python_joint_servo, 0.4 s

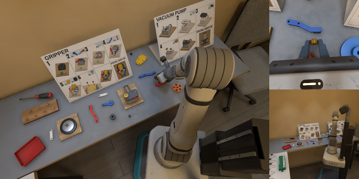R joints 90 14 138 82 25 -124, 155 -422 833, 42 -37 -83, -67 -75 0, 23. Torso joints 380. Base. Camera 196 114 1651, 10 -46 -88, -99 -14 -3
arm.servo_j([1.564, 0.247, 2.412, 1.433, 0.432, -2.161])
arm.gripper.move(0.023)
torso.move(0.380)
base.move(0.000, 0.000, 0.000)

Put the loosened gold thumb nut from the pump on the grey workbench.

arm.servo_j([1.491, 0.240, 2.323, 0.823, 0.396, -1.497])
arm.gripper.move(0.013)
